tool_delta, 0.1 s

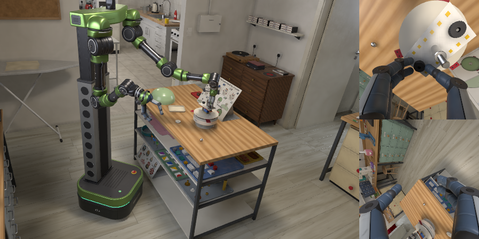R -75 768 1480, 56 78 -29, -75 62 22, 72, tips 0 -45 145, 12 44 147, -12 44 147. L 321 908 1982, -3 100 -8, 33 8 94, 22, tips 0 20 144, 12 -19 146, -12 -18 145. Base. Camera 1093, 4 47 88, 100 -9 0

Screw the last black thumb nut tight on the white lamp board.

R500500500500500500501t500500500i500500500m500500500 L500502498498497457499t500499500i500500500m500500500 B500500500
